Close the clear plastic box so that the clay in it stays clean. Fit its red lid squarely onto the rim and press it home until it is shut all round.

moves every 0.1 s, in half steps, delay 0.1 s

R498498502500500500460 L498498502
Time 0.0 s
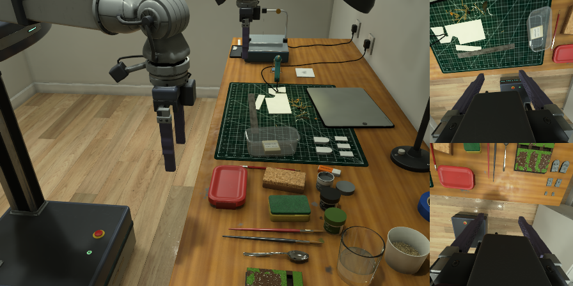C532 R479597390500600500489500401080e457535402 L521597535500600500488500401080e496535538

R502498516500490500460 L488498503
R506498537500472502460 L473498505
R509496557500456502500 L457498505
R512496570500446502460 L447498508
R513496580500438502460 L439498507
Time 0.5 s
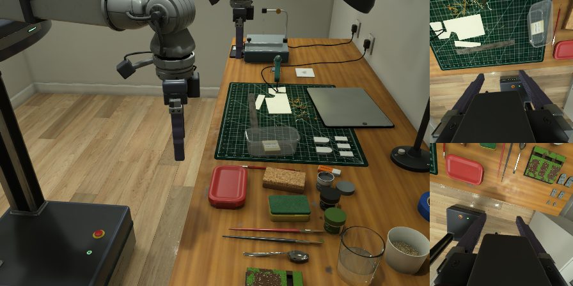C532 R481597399499600500512500401064e458535408 L515597536500600500488500401080e492535538

R516498584500432504467 L433498508
R520498587498426504500 L428498510
R522498587498426504500 L428498510
R522498589498426502500 L428498510
R524498587498426502500 L428498510
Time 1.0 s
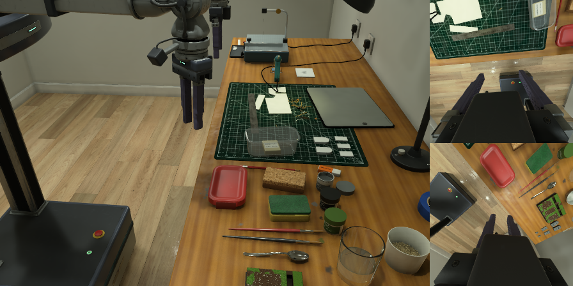C532 R486597421497600496569500428026e463535428 L497597538500600500488500401080e474535540

R527498582500430502500 L433498508
R529498580500434500500 L437498509
R526498572500444500500 L445498506
R521498561500452500500 L453498507
R515498542502468500500 L467498504
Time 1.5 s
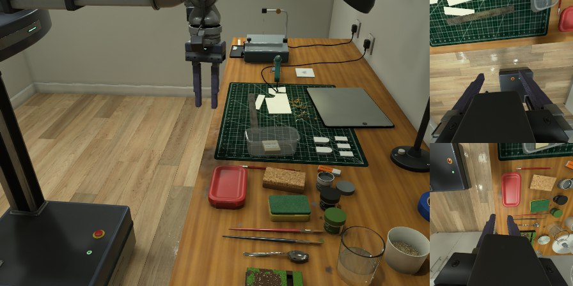C532 R493597443499600494598500482026e469535451 L480597540500600500488500401080e455535543

R506498519502486500500
hold
hold
hold
L498498500
hold
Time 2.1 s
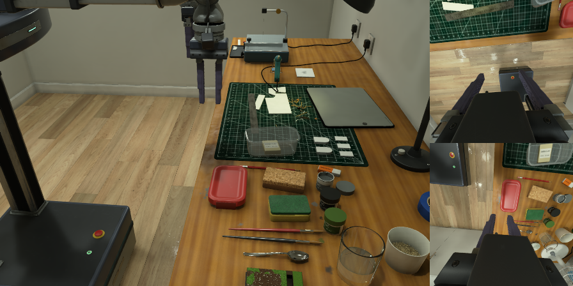C532 R494597445499600494599500489026e470535452 L478597540500600500489500401080e453535543

R498498500 L496498500
hold
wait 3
R498504500e498506502 L500504500e500506500
R498514500e498516502 L500514500e500516500
R500526500e498528502 L498526500e500528500
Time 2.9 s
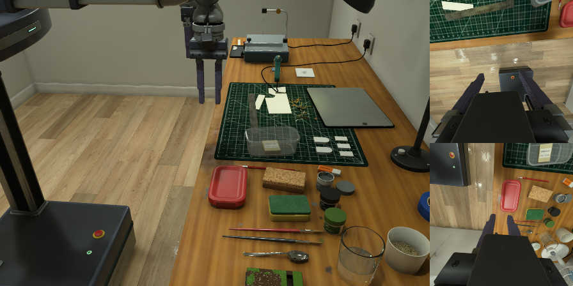C532 R494598445499600494599500489026e470535452 L478598540500600500488500401080e453535543

R500536500e498538502 L498536500e498538500
R500544500e498544502 L500544500e500544500
R498552500e498546500 L500552500e500546500
R498558500e498546500 L498558500e500546500
R498558500e498546500 L498558502e498546500
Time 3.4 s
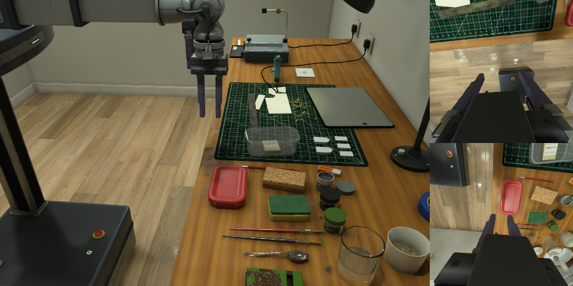C532 R494608445499600494599500489026e470545452 L478608540500600500488500401080e453545543

R500556502e498546502 L498556500e500546500
R500556502e498546502 L500556500e500546500
R500558500e498546502 L500558500e500546500
R498556500e498544500 L500556502e500544500
R498556500e498544500 L498556500e500544500
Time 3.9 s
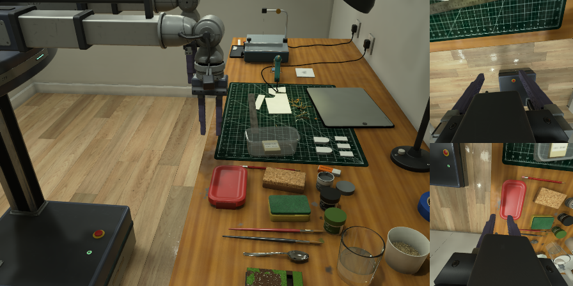C532 R494620445499600495599500489026e470557452 L478620540500600500488500401080e453557543

R498556500e498546502 L498556500e500546500
R500558500e498546500 L498558500e500546500
R500556500e498546502 L500556500e500546500
R498556500e498546502 L500556500e500546500
R498556500e498546502 L500556500e500546500
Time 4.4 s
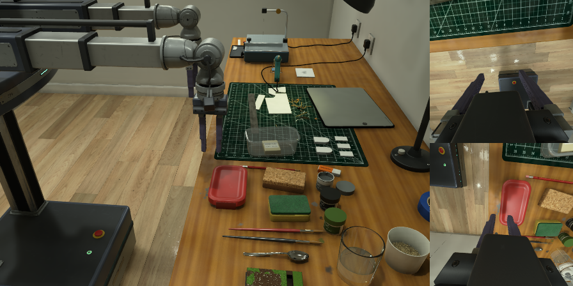C532 R494633445499600495599500489026e470570452 L478633540500600500488500401080e453570543

R498556500e498546502 L498556500e500546500
R500556500e498546500 L498556500e500546500
R500556500e498546502 L498556500e500546500
R500550500e498544502 L500550500e500544500
R498540500e498544504 L500542500e500544500
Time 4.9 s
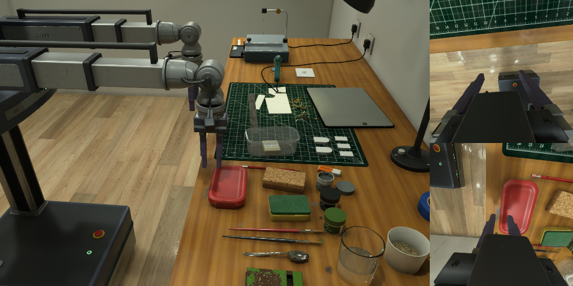C532 R494646445499600495599500489026e470585452 L478646540500600500489500401080e453585543

R498528500e498530502 L500528502e500530500
hold
hold
L498496500
hold
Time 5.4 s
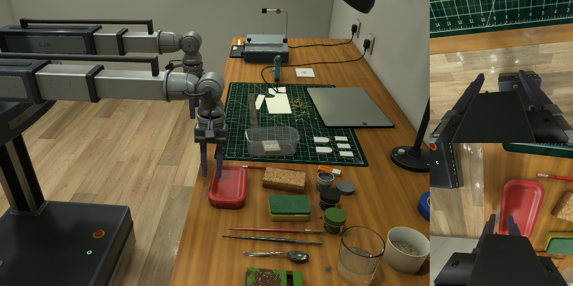C532 R494651445499600494599500489026e470589452 L478651540500600500488500401080e453589543

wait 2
R500504500e498506502 L500504500e500506500
R500516502e498518502 L500516500e500518500
R500526502e498528502 L500526500e500528500
R500524500e498526502 L498524500e500526500
hold
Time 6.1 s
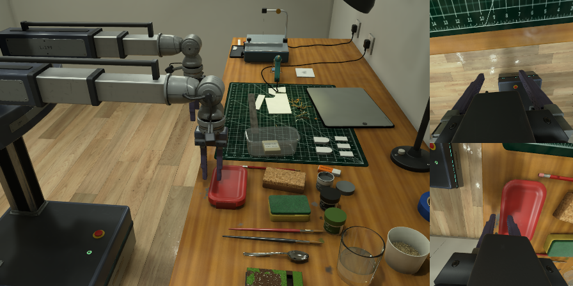C532 R494655445499600494599500489026e470592452 L478655540500600500488500401080e453592543

hold
hold
L500498500
R498498500
R498498500500500500496
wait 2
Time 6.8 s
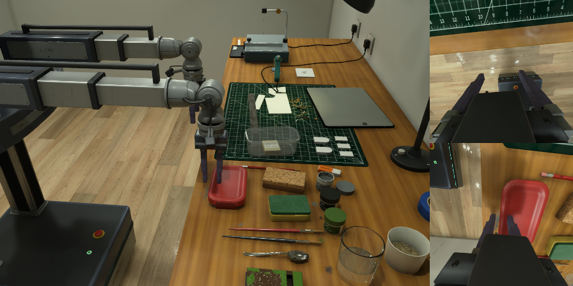C532 R494656445499600494599500489026e470593452 L478656540500600500488500401080e453593543

hold
hold
R500498500500500498496
hold
R498498500500500500496
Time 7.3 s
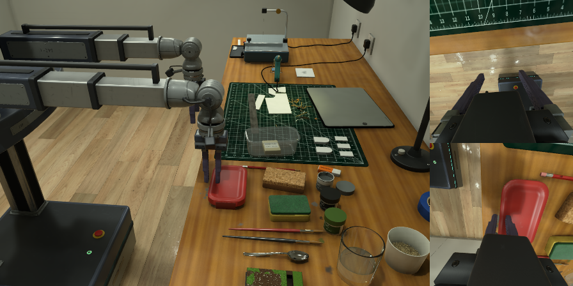C532 R494656445500600494599500489018e470593452 L478656540500600500488500401080e453593543

hold
R500498502500500500496
hold
R500498500500500500497
hold
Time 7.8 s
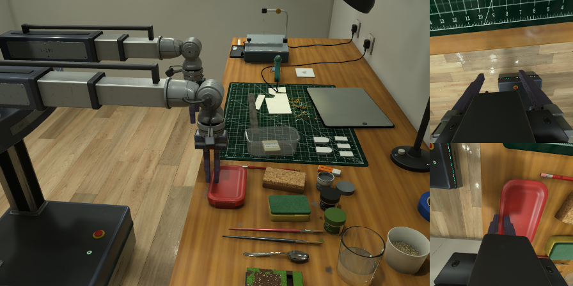C532 R494656445499600494599500489011e470593452 L478656540500600500488500401080e453593543

R498498500
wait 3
R500492500 L500492500
R500480500e500482502 L500480500e500482500
R498462500e500466502 L500462500e500466500
R498448500e500456502 L498448500e500456500
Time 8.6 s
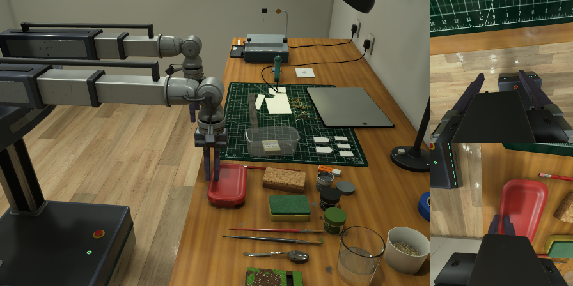C532 R494654445499600494599500489011e470592452 L478654540500600500488500401080e453592543

R498438500e500454502 L498440500e498454500
R500438500e500454502 L498438500e500454500
R500438500e500454502 L500440500e500454500
R500446500e500456502 L500446500e500456500
R498458500e500462500 L500460500e500462500
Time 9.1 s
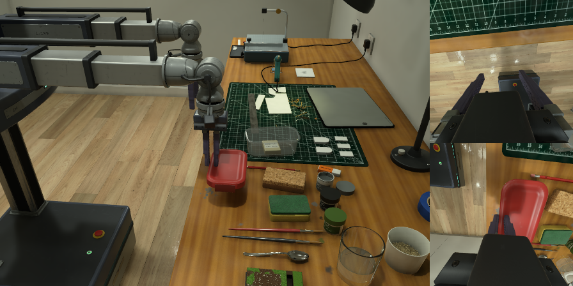C532 R494640445499600494599500489011e470577452 L478640540500600500488500401080e453577543

R498478500
hold
hold
hold
L498498502
R505498507500504500500
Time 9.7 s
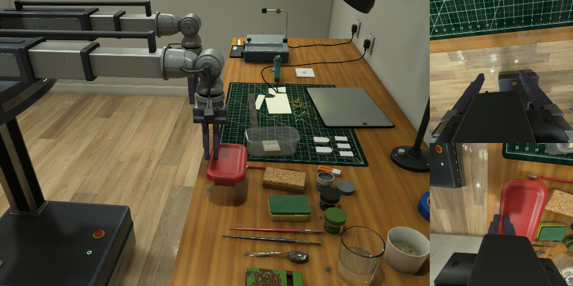C532 R494637445499600494599500489011e470575452 L478638540500600500488500401080e453575543

R517498524500516500500
R529498542500530500500
R538498555502540498500
R547498564504544498500
R552498571504550498500
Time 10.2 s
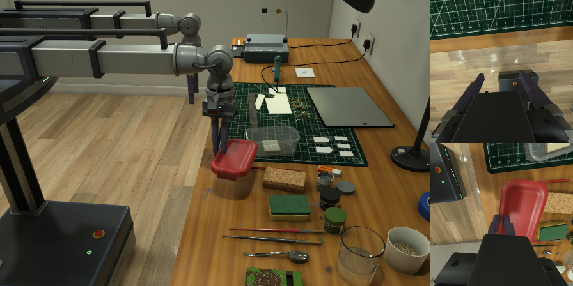C532 R502638456498600496593500462011e478575460 L478638540500600500488500401080e453575543

R560498576504554498500
R561498578504556498500
R567498580504558498500
R569498581502560498500
R567498578502558496500
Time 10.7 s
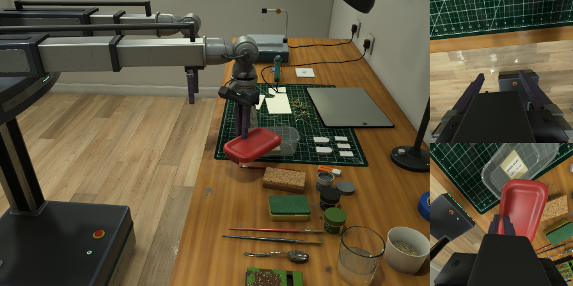C532 R519638477498600500562501421011e495575476 L478638540500600500488500401080e453575543

R566498574502558496500
R562498568502554498500
R557498561500550498500
R550498556500546498500
R541496545500538500500
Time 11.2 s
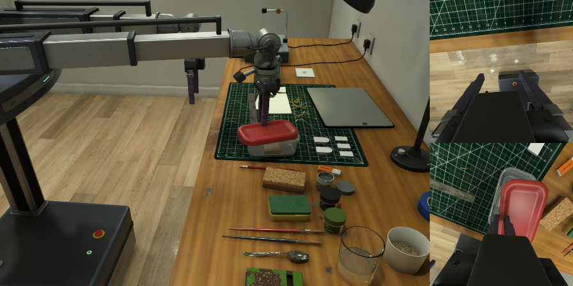C532 R534638493500600501522501403011e507575489 L478638540500600500488500401080e453575543

R530496534500528500500
R516498516500516498500
R504496504
hold
hold
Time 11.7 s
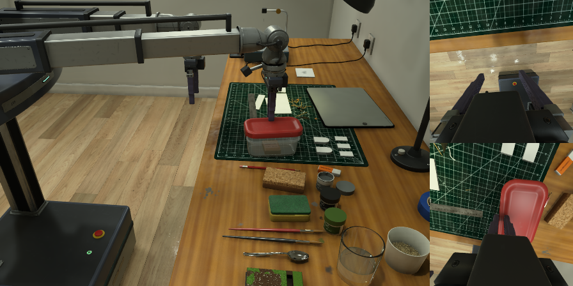C532 R539638499501600501505501400011e514575495 L478638540500600500488500401080e453575543

R498498500502498500500
R498496502
hold
R498496500500500502500
hold
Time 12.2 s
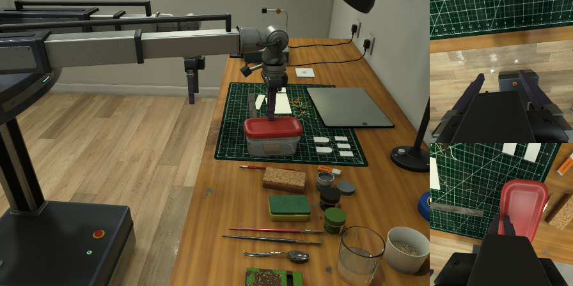C532 R539638500501600502506502400011e514575495 L478638540500600500489500401080e453575543

hold
R498496500
hold
R498498500
R498506500e498510500 L498506500e500510500
R498520500e498522500 L498520500e500522500
R498528500e498530500 L498528500e500530500
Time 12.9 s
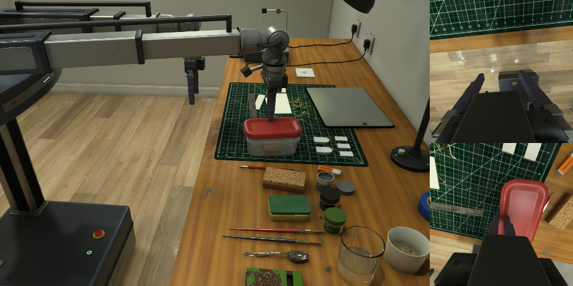C532 R539639499500600502506502400011e514575495 L478639540500600500488500401080e453575543

R500520500e500522500 L500520498e500522500
hold
hold
L498498500
hold
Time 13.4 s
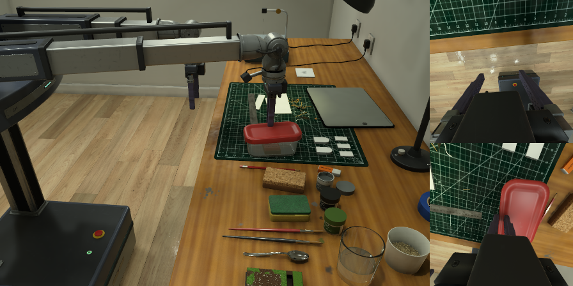C532 R539642499500600501506501400011e514580495 L478642540500600500489500401080e453580543

hold
R498500500 L500500500
R498508500e498510500 L500508500e500510500
R498514500e498518500 L498514500e500518500
R498512500e498514500 L498512500e498514500
hold
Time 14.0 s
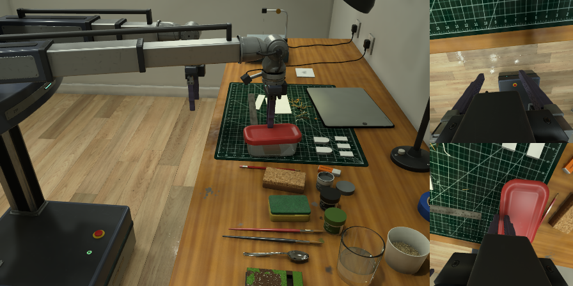C532 R539644499500600501506501400011e514582495 L478644540500600500489500401080e453582543

hold
hold
R498500500 L502500500
R498494500 L502494500
R498492500 L502490500
R498492500
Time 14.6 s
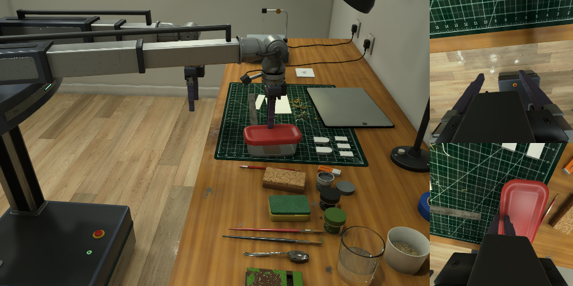C532 R539644499500600501506501400011e514581495 L478644540500600500488500401080e453581543

hold
hold
hold
hold
R498500500 L498500498
hold
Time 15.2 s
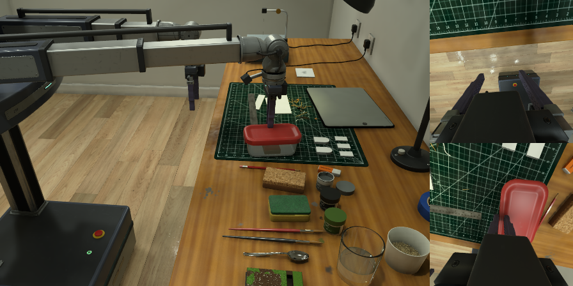C532 R539644499500600502506502400011e514581495 L478644540500600500488500401080e453581543

L500500500
hold
hold
hold
R498498498500500500517
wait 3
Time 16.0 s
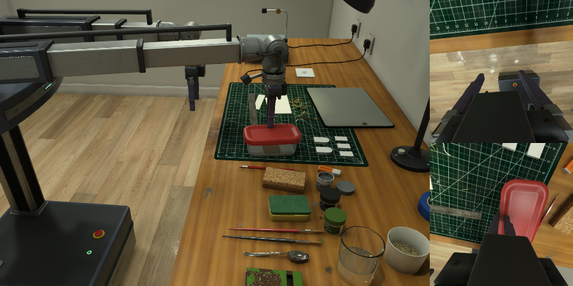C532 R539644499500600501506501400014e514581495 L478644540500600500489500401080e453581543

hold
hold
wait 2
R500494500 L498496500
R500484500e500488500 L498484500e498488500
R498468502e498470500 L498468500e500470500
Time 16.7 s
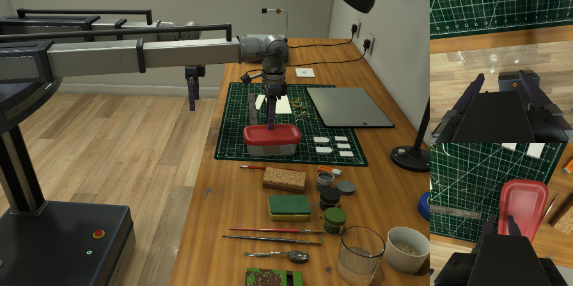C532 R539644499500600501506501400028e514580495 L478644540500600500488500401080e453580543

R498452502e498458500 L498452500e500458500
R498440500e498454500 L498440500e500454500
R500438500e500454498 L498440500e500454500
R498438500e498454498 L500438500e500454500
R498440500e498456500 L500440500e500456500
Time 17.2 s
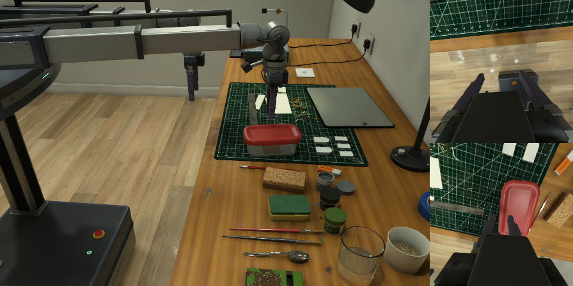C532 R539634499500600502506502400028e514571495 L478633540500600500488500401080e453571543

R498438500e498454500 L498438500e500454500
R500438500e500454500 L498440500e498454500
R498446500e500454500 L498446498e500454500
R498462500e498464500 L498462498e500464500
L498482500
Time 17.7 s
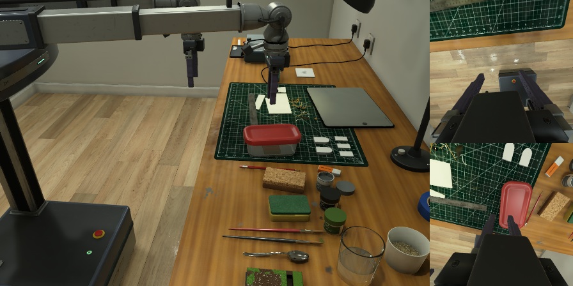C532 R539621499500600502506502400028e514558495 L478621540500600500489500401080e453558543

R500496500
hold
hold
hold
hold
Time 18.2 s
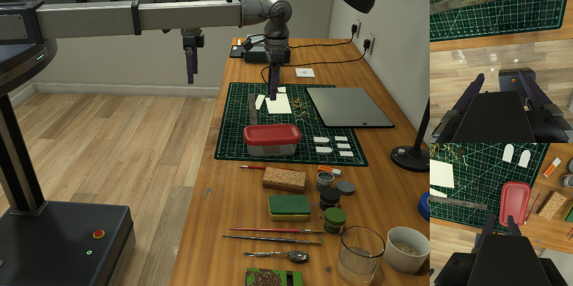C532 R539619499500600501506501400028e514556495 L478619540500600500488500401080e453556543

hold
hold
hold
hold
hold
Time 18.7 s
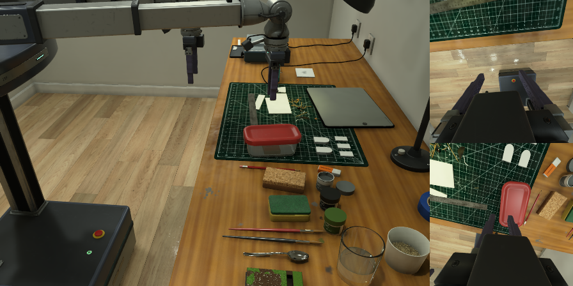C532 R539619499500600501506502400028e514556495 L478619540500600500489500401080e453556543

done
